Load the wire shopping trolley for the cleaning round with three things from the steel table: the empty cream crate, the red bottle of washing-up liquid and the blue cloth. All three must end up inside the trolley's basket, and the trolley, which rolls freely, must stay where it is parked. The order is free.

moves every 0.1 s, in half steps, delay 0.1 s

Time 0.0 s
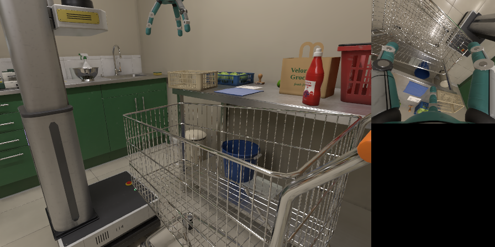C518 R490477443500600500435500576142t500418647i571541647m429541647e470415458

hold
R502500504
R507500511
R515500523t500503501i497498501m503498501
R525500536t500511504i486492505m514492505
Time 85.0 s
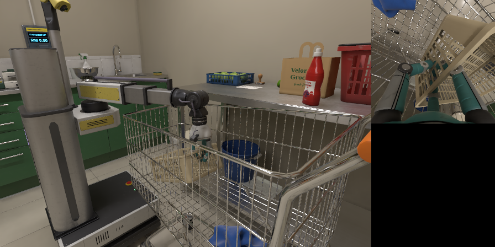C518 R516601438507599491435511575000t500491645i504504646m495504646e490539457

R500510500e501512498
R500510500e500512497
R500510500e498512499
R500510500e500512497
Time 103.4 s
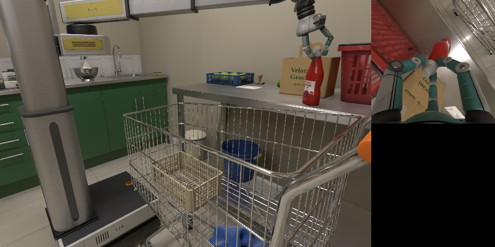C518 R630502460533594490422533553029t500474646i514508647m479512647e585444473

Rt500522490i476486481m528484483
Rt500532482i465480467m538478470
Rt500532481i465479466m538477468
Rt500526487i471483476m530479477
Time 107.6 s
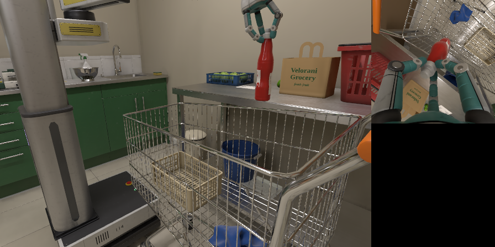C518 R564487421528595484437531571021t500477645i509507645m483511646e525429444

Ri473479475m534471466
hold
hold
R499500502
R499504502e497508500
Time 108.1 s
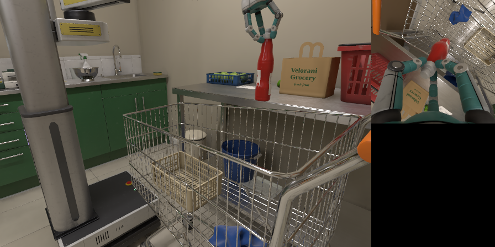C518 R564487421528595484437531571021t500477645i509507645m483511646e525429444

R499512502e497516500
R499518502e497522500
R499524502e497528500
R499532502e497534500
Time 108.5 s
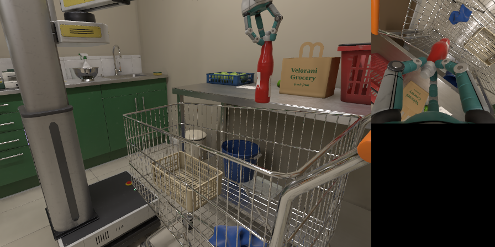C518 R564490421528595484437531571021t500477645i509507645m482511646e525432444

R499540502i474479476m534470465e498542499
R499544502e500544497
R497550500e503544497
R497556500e504546495
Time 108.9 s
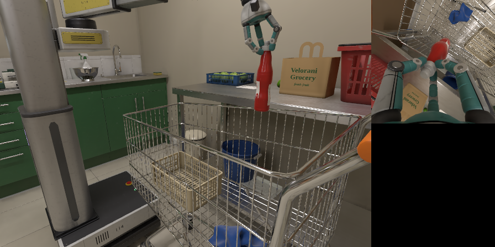C518 R564497421528595484437531571021t500476645i509507645m482511646e525439444

R500554500e504546495
R500554500i475479477e501546498
R499554502e500546500
R499554502e501546498
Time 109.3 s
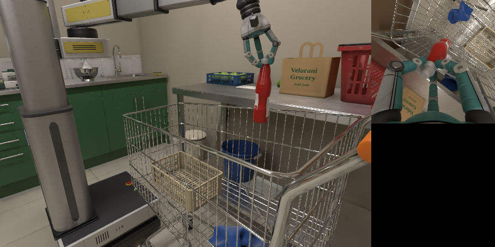C518 R564507421527595484436530571021t500476645i509507645m482511646e526449444

R499554502e500546500
R499552502e498546499
R497556500t499532481i476479478e500546497
R500556500e501546498
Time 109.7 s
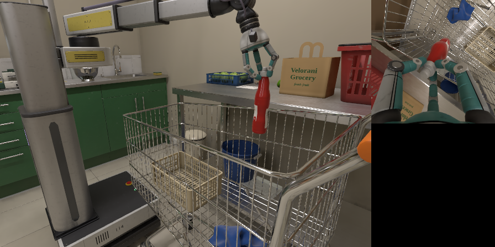C518 R564517421527595484436530571021t500476645i509507645m482511646e526459444

R500556500e501546498
R499552502e498546499
R497552500e497546500
R499554502e498546499
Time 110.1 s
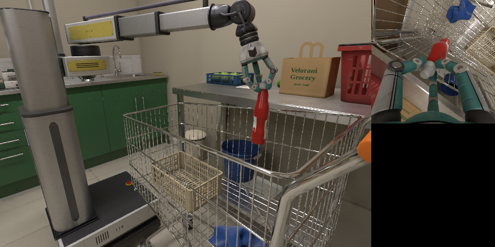C518 R564528421527595484436530571021t500476645i509507645m482511646e526471444

R500556500t499532481i477479479m534470465e501546498
R499556502e501546498
R497552500e498546499
R499554502e498546499
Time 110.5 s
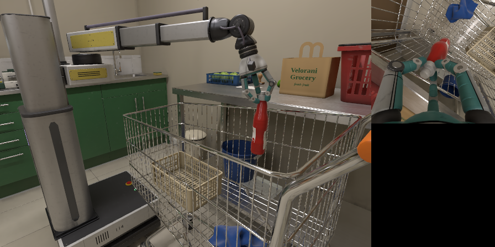C518 R564537421527595484436530571021t500476645i509507645m483511646e526479444

R500554500e501546498
R499554502e501546498
R499554502t499532481i478480480m534469464e500546500
R499554502e500546500
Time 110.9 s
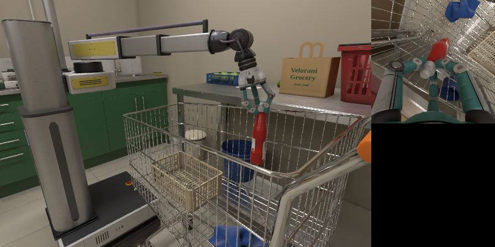C518 R564547421527595484436530571021t500476645i509507645m483511646e526489444

R500554500e501546498
R500556500e500546497
R497554500e498546499
R499554502e498546499
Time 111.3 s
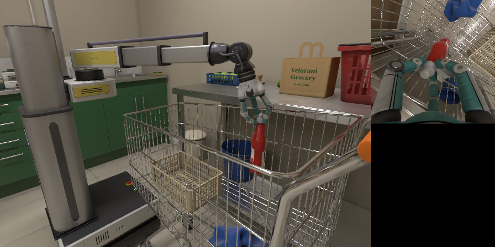C518 R564557421527595484436530571021t500476645i509507645m483511646e526499444

R499554502t499532481i479480481e498546499
R500554500e500546500
R499554502e500546500
R499552502e498546499
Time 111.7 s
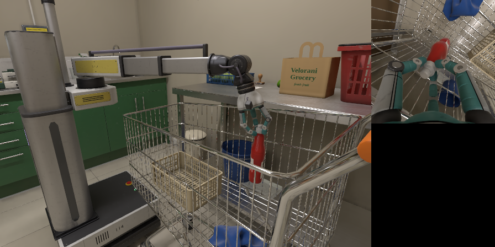C518 R564567421527595484436530571021t500476645i509506645m483511646e526509444

R499554502e498546499
R500554500e500546497
R498550499t499532481i480480482m533469464e498546499
R499546502e496546502
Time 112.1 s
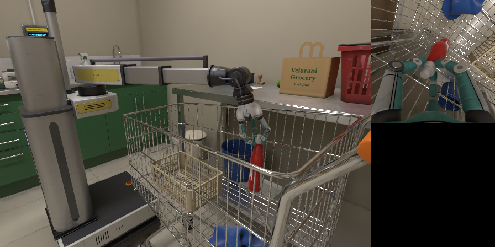C518 R564577421527595484436530571021t500476645i509506645m483511646e526519444

R499538502e493542502
R499528502e496532502
R498518499e497522500
R499510502e498514499
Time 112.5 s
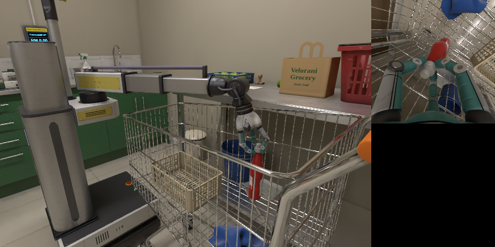C518 R564585421528595484437531571021t500476645i509506645m483511646e525527444

R499504502e500508500
Re500504500
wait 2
R500498500
hold
R500500500t499532481i481480483
hold
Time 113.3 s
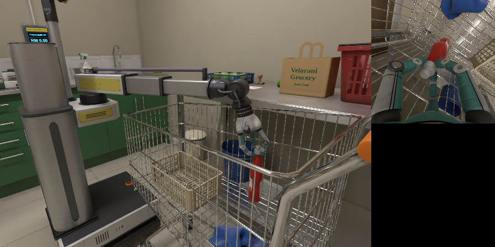C518 R564587421528595484437531571021t500476645i510506645m483511646e525529444

R499502502
R499504502
R499504502
R500504500
R497504500
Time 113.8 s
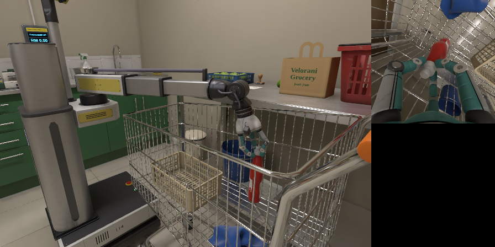C518 R564588421528595484437531571021t500476645i510506645m483511646e525529444

R497504500
R499504502e497508500
R500506500e498510499
R500508500e498512499
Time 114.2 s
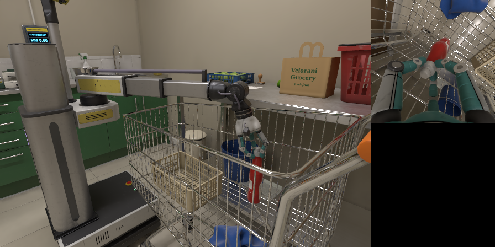C518 R564589421528595484437531571021t500476645i510506645m483511646e525531444

R500508500e498512499
R499508502e500512500
R499508502e500512500
R499508502e498512499
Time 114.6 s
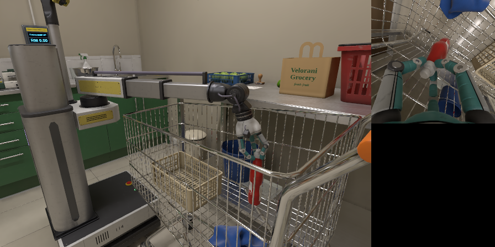C518 R564591421528595484437531571021t500476645i510506645m483511646e525533444

R500508500e497512500
R500508500e497512500
R499508502t499532481i482480484e497512500
R499510502t499532481e497514500
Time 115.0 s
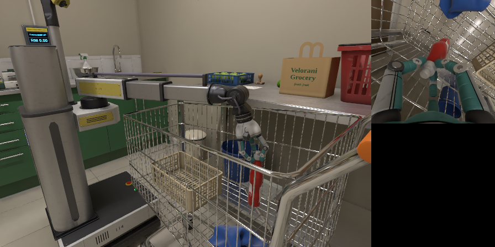C518 R564593421528595484437531571021t500476645i510506645m483511646e525535444

R499510502t499532481m533469464e497514500
R500510500t499533481e497514500
R498510499t499533481e497514500
R497510500t499533481e497514500
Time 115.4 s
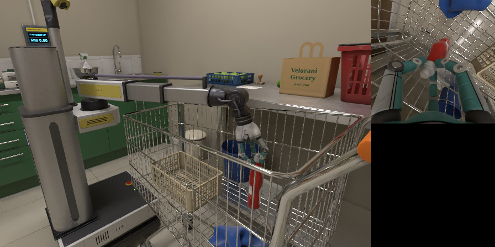C518 R564595421528595484437531571021t500476645i510506645m483511646e525537444

R499510502t499533481e497514500
R499508502t499533481e497514500
R500510500t499533480e498514499
R500510500e497514500
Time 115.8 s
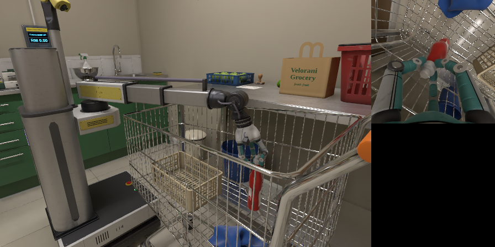C518 R564598421528595484437531571021t500476645i510506645m483511646e525539444

R500510500e497514500
R499508502e497512500
R499508502e497512500
R499508502e500512500
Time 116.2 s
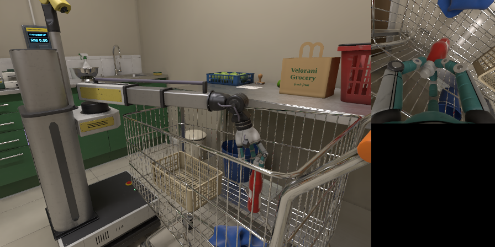C518 R564600421528595484437531571021t500476645i510506645m483511646e525541444

R500508500e500512500
R500506500e498510499
R499506502e497510500
R499506502e498510499
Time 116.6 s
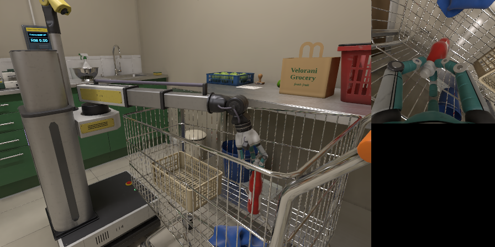C518 R564602421528595484437531571021t500476645i510506645m483511646e525544444

R499506502e498510499
R500506500e498510499
R498504499e498508499
R497504500e498508499
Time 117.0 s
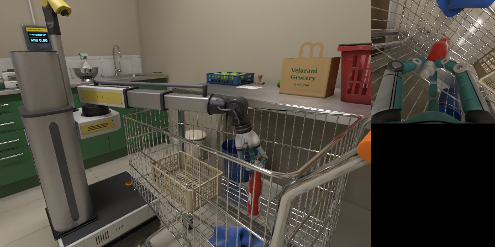C518 R564603421528595484437531571021t500476645i510506645m483511646e525545444

R499496502e500498500
Re502498501
hold
R500498500
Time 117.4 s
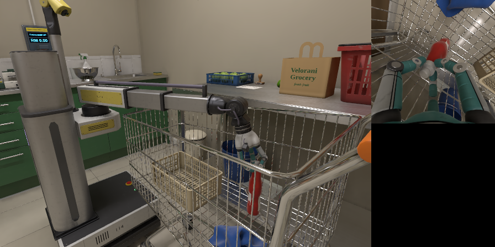C518 R564603421528595484437531571021t500475645i510505645m483510646e525545444

hold
hold
R499500502
hold
hold
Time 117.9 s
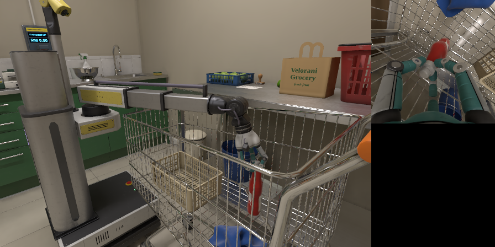C518 R564603421528595484437531571021t500475645i510505645m483510646e525545444

hold
R500500500
R500502500t499534480i483481485m533470465
R500504500t499534480e497508500
R499504502t499534480e500508500
Rt499534479e500506500
